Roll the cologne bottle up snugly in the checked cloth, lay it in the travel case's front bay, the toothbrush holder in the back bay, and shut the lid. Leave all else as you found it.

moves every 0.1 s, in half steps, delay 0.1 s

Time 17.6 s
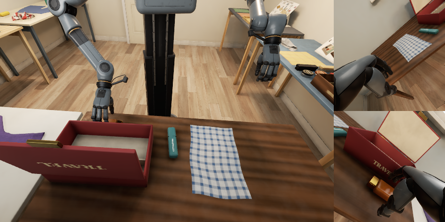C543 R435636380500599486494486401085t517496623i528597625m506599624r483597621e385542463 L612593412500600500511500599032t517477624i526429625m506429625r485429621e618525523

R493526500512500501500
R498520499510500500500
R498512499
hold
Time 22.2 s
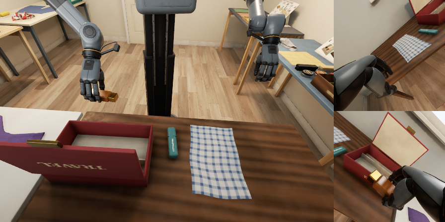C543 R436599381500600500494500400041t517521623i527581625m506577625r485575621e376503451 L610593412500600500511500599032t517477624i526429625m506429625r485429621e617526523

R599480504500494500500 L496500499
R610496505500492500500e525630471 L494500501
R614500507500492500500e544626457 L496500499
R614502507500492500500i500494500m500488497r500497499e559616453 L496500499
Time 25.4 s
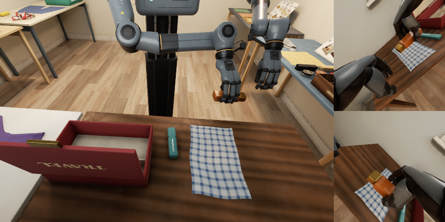C543 R560596370501600499513499401041t517521623i527581625m506577625r485575621e467555405 L603593391500600499518501598032t517477624i526429625m506429625r485429621e621527500

R498496503500500500500 B539499474
B525500485
R501490520 L499494519
hold
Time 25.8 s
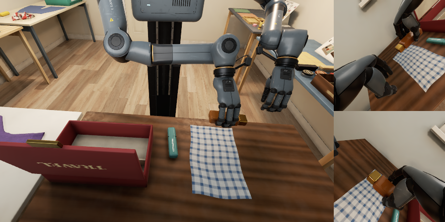C543 R552598345500600501505501400041t517521623i527581625m506577625r485575621e462555391 L597594362500600501526499596032t517477624i526429625m506429625r485429621e624527473

hold
hold
hold
R498502492
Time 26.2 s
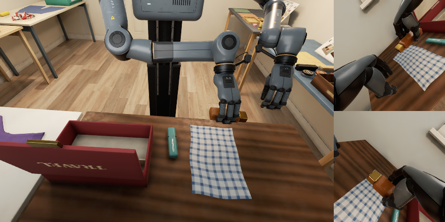C543 R553596349500600499505499400041t517521623i527581625m506577625r485575621e463555391 L597593366500600500526500597032t517477624i526429625m506429625r485429621e624527473

hold
hold
hold
hold
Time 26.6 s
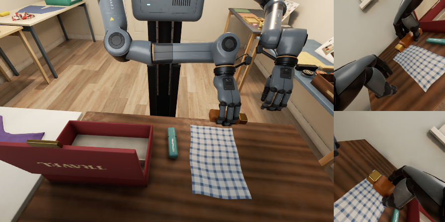C543 R552597347500600500505500400041t517521623i527581625m506577625r485575621e463555391 L597593364500600500526500597032t517477624i526429625m506429625r485429621e624527473

R498502499 L498502499
R499510497i501494499m500488496e500510500 L499510497e500510500
R498524499e500524500 L500524500e500524500
R499536502e500536500 L499538502e500536500
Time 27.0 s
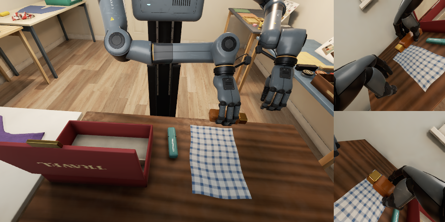C543 R552598347500600500505500400041t517521623i527581625m506577625r485575621e463556391 L597594364500600500526500597032t517477624i526429625m506429625r485429621e624528473

R501546503i501495500e499542502 L499548502e498544499
R500546500e502542501 L500548500e498546499
R500544500e500542500 L500544500e500544500
R498542499e500542500 L500542500e500544500
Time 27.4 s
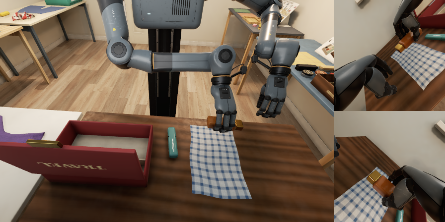C543 R552607348500600500505500400041t517521623i527581625m506577624r485575621e463565391 L597604364500600500526500597032t517477624i526429625m506429625r485429621e624537473

R498540499e500542500 L500540500e500542500
R500540500e500542500 L500540500e500542500
R500538500e500542500 L499540502e500540500
R500538500i501495499e500540500 L500538500e500540500
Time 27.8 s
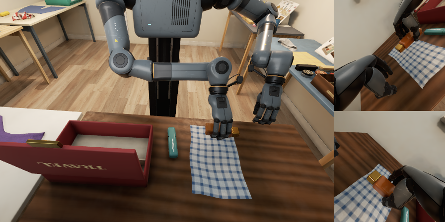C543 R552617347500600500505500400041t517521623i527581625m506577624r485575621e463574391 L597613364500600500526500597032t517477624i526429625m506429625r485429621e624546473

R499538502i501495499e500540500 L500538500e500540500
R499530502i501495500e499538497 L500532500e502536501
R500518500i501495500e501530496 L499520502e502526501
R500504500i501495500
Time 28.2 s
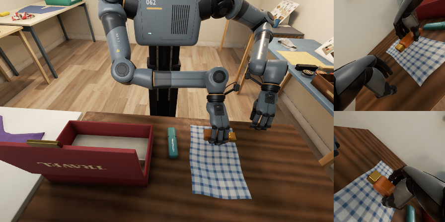C543 R552625347500600500505500400041t517521623i527581625m506577624r485575621e462583391 L597622364500600500526500597032t517477624i526429625m506429625r485429621e624555473

Ri501495500
Ri501495500
Ri501495500 L500500500
Ri501495499
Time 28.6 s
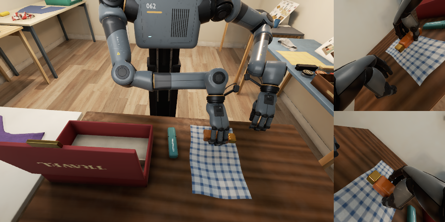C543 R552625347500600500505500400041t517521623i527581625m506577624r485575621e463584391 L597622365500600500526500597032t517477624i526429625m506429625r485429621e624556473

R500508500i501495499
R499520502500502500500i501495499
R501532503i501495500
R499540502500504500500i501495500
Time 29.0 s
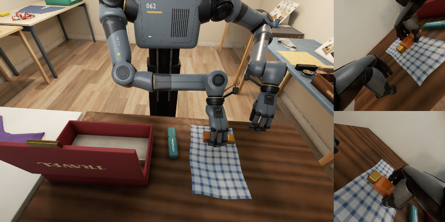C543 R552629348500600500504500400041t517521623i527581625m506577624r485575621e463585391 L597622364500600500526500597032t517477624i526429625m506429625r485429621e624556473

R500540500i501495500
R500536500i501495500
R499532502i501495500
R499526502i501495500r499499500
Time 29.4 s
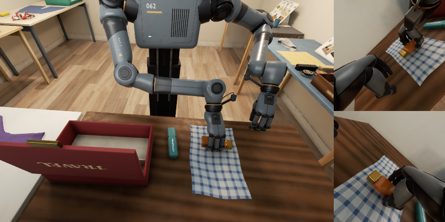C543 R552637348500600500503500400041t517521623i527581625m506577624r485575621e464587393 L597622364500600500526500597032t517477624i526429625m506429625r485429621e624556473

R500516500i501495500
R500506500i501495500
Ri501495499r499499500
Ri501495499r499499500
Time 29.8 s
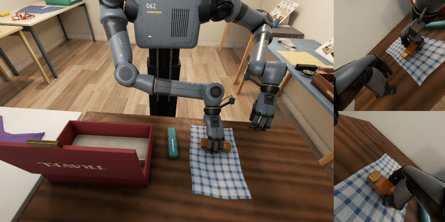C543 R552640348500600500502500400041t517521623i527581625m506577624r485575621e464587394 L597622364500600500526500597032t517477624i526429625m506429625r485429621e624556473

Ri501495499r499499500
R500500500t500510498i501497500m500493498
Rt500501500i500500501m500499500r500499500
Rt500499500i500501500m500501500r500501500
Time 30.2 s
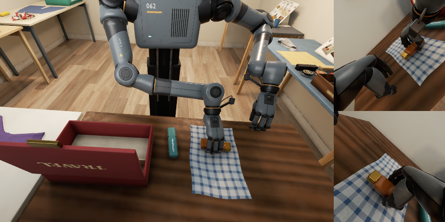C543 R552641348500600500502500400042t517521623i527581625m506577624r485575621e464587394 L597622364500600500526500597032t517477624i526429625m506429625r485429621e624556473

Rt500499500i500502500m500501500r500502500
Rt500499500i500502500m500502500r500503500
Rt500498500i500503500m500502500r500503500
Rt500492500i500504500m500505500r499506500
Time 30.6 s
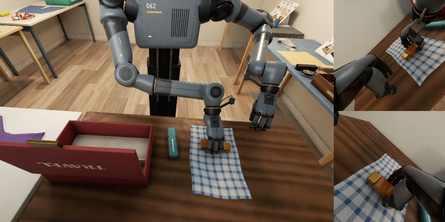C543 R552640348500600500503500400047t517518624i527583625m506580625r485577621e464587394 L597622364500600500526500597032t517477624i526429625m506429625r485429621e624556473

Ri500502500m500504500
Ri500499500m500502500
Ri500497500
R499490502 L492500497
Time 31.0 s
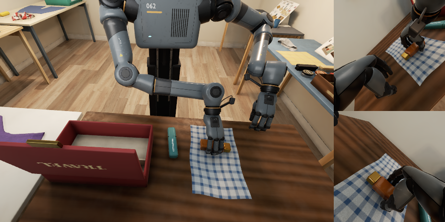C543 R552640348500600500503500400057t517511624i527585625m506583625r484583621e464587394 L597622364500600500526500597032t517477624i526429625m506429625r485429621e624556473

R499468502 L480500494
R494448505e492490487 L463500490500502500500
R483434518e482492488 L445500485
R469442539502498501500e466506496 L433506488500504500500
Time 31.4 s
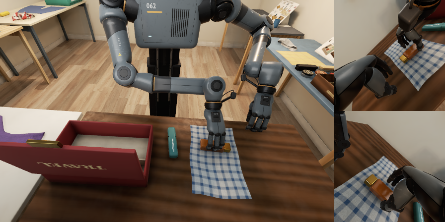C543 R552632349500600500503500400056t517511624i527583625m506583625r484583621e463586393 L592622363500600500527500596032t517477624i526429625m506429625r485429621e624558471

R449470564502496501500e446522512 L428520502
R443500580500496500500e440528524 L440532517500502500500
R456524586500496500500e453528531 L458538530
R477536576e473522530 L474536531
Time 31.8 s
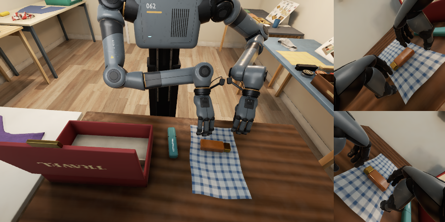C543 R542627363501600500505500400056t517511624i527583625m506583625r484583621e452590395 L578628364500600501528499596032t517477624i526429625m506429625r485429621e621567469

R495534554 L486528524
R501524530 L493518514
R502514511
L500502500
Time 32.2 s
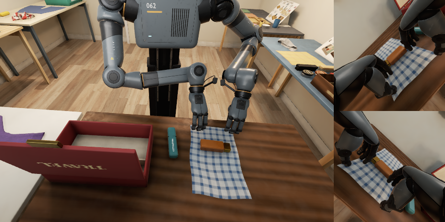C543 R540634373500600500506500400056t517511624i527583625m506583625r484583621e449594400 L575633368500600500528500596032t517477624i526429625m506429625r485429621e617570473

L500500500
hold
hold
R500508500t500505500i500496500m500495500r500495500 L501510498
R499518497t500511500i499490500m500489500r501489500 L503518499
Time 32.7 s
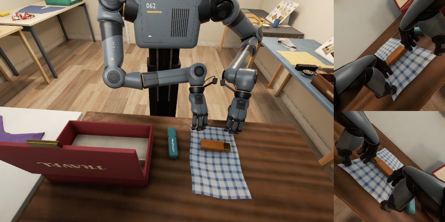C543 R540634373500600500506500400056t517511624i527583625m506583625r484583621e449594400 L575633368500600500528500596032t517477624i526429625m506429625r485429621e617570473

R501522496t500511500i499489500m500489500 L503522499
R501522496t500503500i500498500m500499500r500495500 L502522501
R499522497t501509498i500495499m500498499r500498500 L501520498
R500522500t500502500i500497500m500498500 L501520498
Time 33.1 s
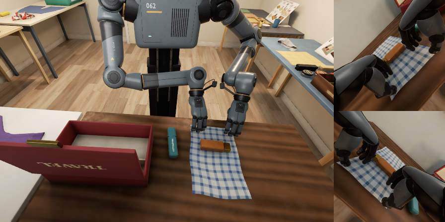C543 R540638372500600500506500400036t517521624i526574625m506573625r485573621e449594401 L576637368500600501529499596032t517477624i526429625m506429625r485429621e616572473

R500520500t500504499i500494499r500499500 L500520500
R500518500t500498501i500499500m500499500 L502518501
R500510500m500499500 L500510500
R500504500 Lm500499500
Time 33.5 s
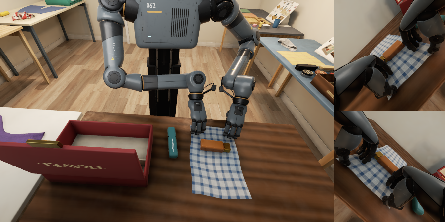C543 R540642372500600500506500400030t517524623i526569624m506572625r485572621e449595402 L576641368500600500529500596031t517478624i526430624m506430624r485429621e615574473

Rt500499500i500501500 Li500499500
hold
Rt500498500 Lm500499500
R499506497 L501510503500500500500
R496510495 Li500498501m500499501
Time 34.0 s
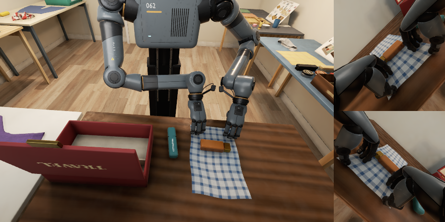C543 R540643372500600500506500400031t517523623i526571625m506571624r485572621e449595402 L576641368500600500529500596032t517478624i526430624m506429624r485429621e615574473

R496512495
Rm500501500 Lt499500500
hold
Rt499499501
Rt499501500i500498500m500498500r500497500 Lt500498500i500503500m500503500r500503500
